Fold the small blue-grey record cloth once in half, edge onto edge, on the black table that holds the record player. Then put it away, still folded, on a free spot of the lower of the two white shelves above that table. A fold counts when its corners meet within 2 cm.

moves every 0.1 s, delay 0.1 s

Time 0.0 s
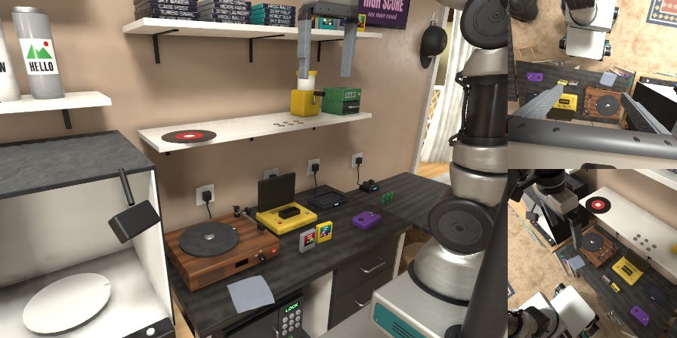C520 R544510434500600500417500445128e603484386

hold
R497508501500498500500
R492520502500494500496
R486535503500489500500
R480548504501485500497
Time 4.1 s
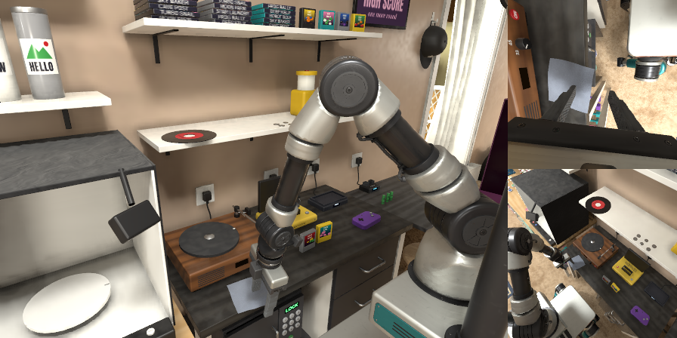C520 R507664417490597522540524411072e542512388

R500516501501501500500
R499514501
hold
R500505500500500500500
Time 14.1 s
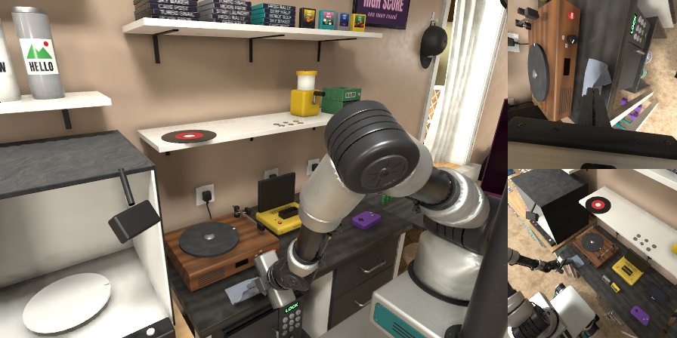C520 R499657426463574556541567438002e540525349

R495498514487500492500
R494500515488500492500
R495502515488500492500
R495505515488500492500
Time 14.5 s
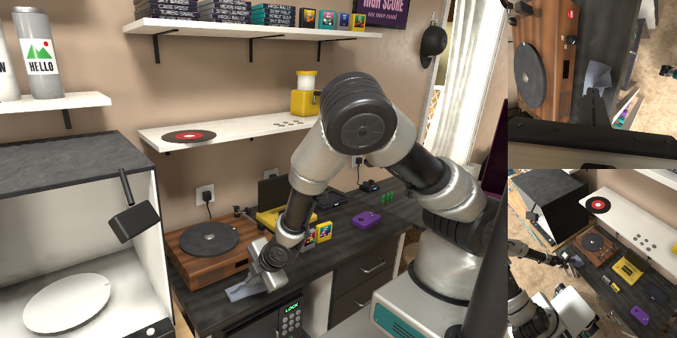C520 R498656430470584546546554430002e539518365

R494507515489500493500
R495510514490499494500
R495511512491500495500
R496512509491500495500
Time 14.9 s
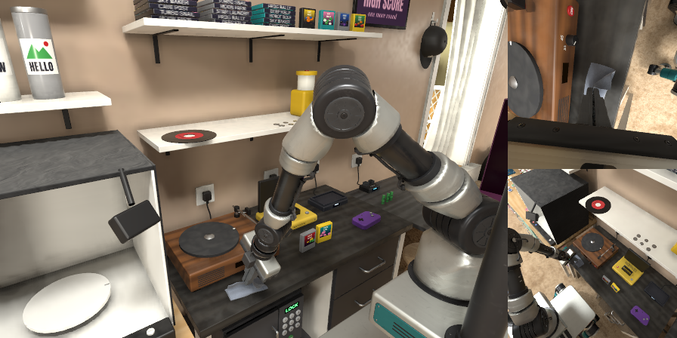C520 R496659435477591536550543424002e538517379

R496512507492500495500
R496513506493500495500
R497512505494500496500
R498509503495500497500
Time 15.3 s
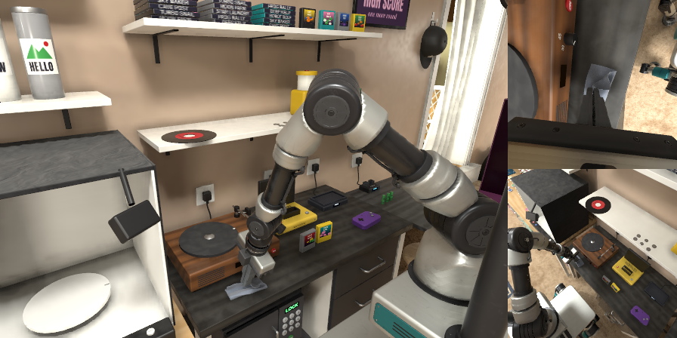C520 R495663437482594528552533421002e537519387

R499503501497500499522
R500497500
R500493499500500500530
R502487498502500501500
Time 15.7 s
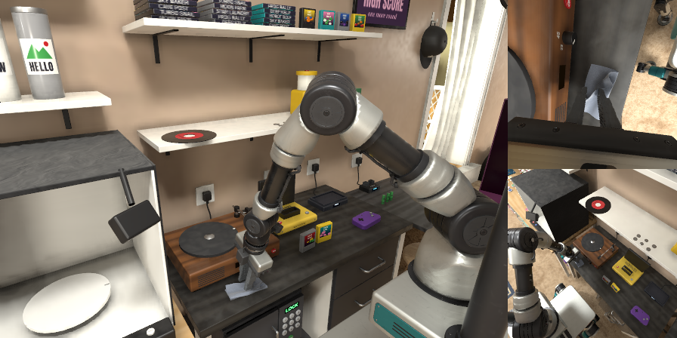C520 R494663437483595526552531420044e537518390

R504482495504500502526
R508479488507500505500
R511479483510500507519
R513483480512500508500
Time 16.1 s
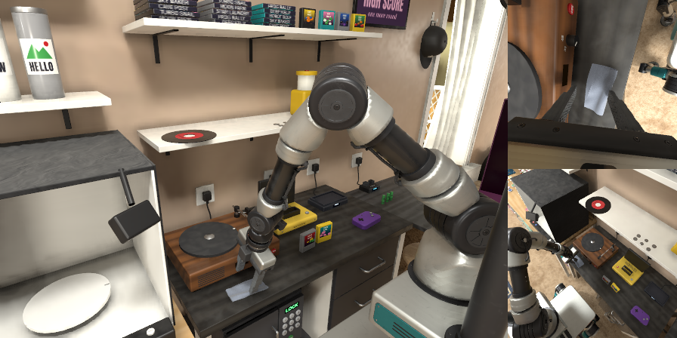C520 R496657434479593532551538423084e540514382

R512487481514500509500
R509492488
R505496494507500504500
hold
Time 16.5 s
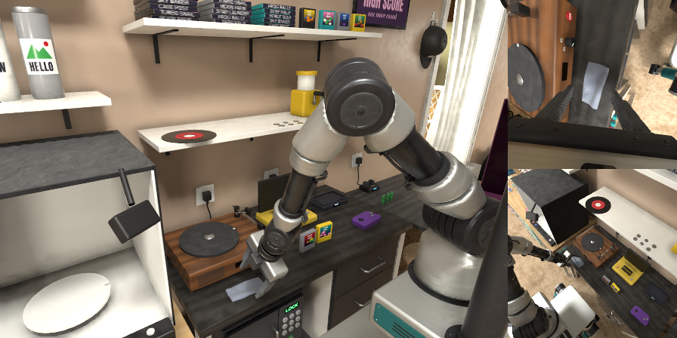C520 R500654429472586542547551428084e542514367

hold
hold
hold
R501511496502502501500
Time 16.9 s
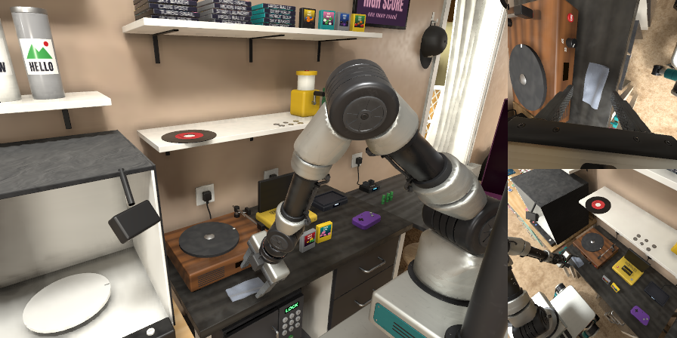C520 R500654430471585543547552429084e542515366

R501523493504504502500
R502533491506506503500
R502536491507507504500
R502533492506506504500
